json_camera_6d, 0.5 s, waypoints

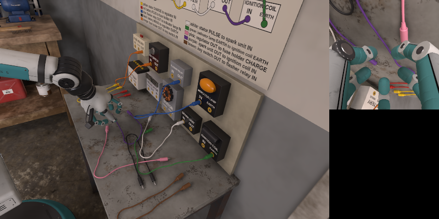R -205 18 778, 24 47 85, -61 -60 51, 42, tips 0 -29 147, 28 -9 147, 17 24 147, -17 23 146, -27 -9 146. Base. Camera 553, 5 -80 -59
{"arm": {"position": [-0.205, 0.018, 0.778], "rotation": [-0.752, 0.643, -0.142, -0.613, -0.604, 0.509], "gripper": 0.042, "thumb": [0.000, -0.029, 0.147], "index": [0.028, -0.009, 0.147], "middle": [0.017, 0.024, 0.147], "ring": [-0.017, 0.023, 0.146], "little": [-0.027, -0.009, 0.146]}, "base": [0.000, 0.000, 0.000]}

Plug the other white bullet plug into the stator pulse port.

{"arm": {"position": [-0.200, -0.003, 0.776], "rotation": [-0.967, 0.203, 0.154, -0.103, -0.863, 0.494], "gripper": 0.042, "thumb": [0.000, -0.029, 0.147], "index": [0.027, -0.009, 0.146], "middle": [0.018, 0.024, 0.146], "ring": [-0.017, 0.023, 0.147], "little": [-0.027, -0.009, 0.146]}, "base": [0.000, 0.000, 0.000]}
